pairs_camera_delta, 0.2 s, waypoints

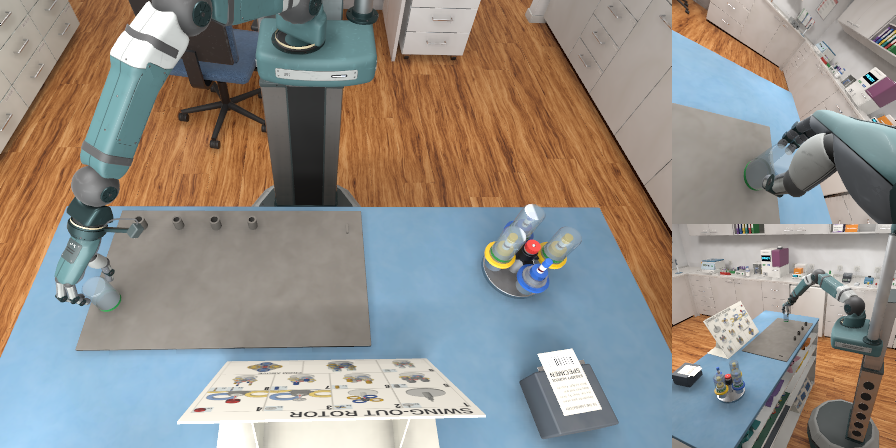R -501 133 833, -6 59 81, -56 65 -52, 45, tips 15 17 125, 21 76 125, 4 77 125. Base. Camera 862, 4 -56 -83

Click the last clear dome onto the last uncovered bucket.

position x=+0 y=+0 z=+0 rotation rx=+0.0 ry=+0.0 rz=+0.1 grip=-18 thumb thumb_x=+1 thumb_y=+21 thumb_z=-5 index index_x=-1 index_y=-13 index_z=-3 middle middle_x=+1 middle_y=-7 middle_z=-2 | base forward=+0 left=+0 turn_left=+0.0
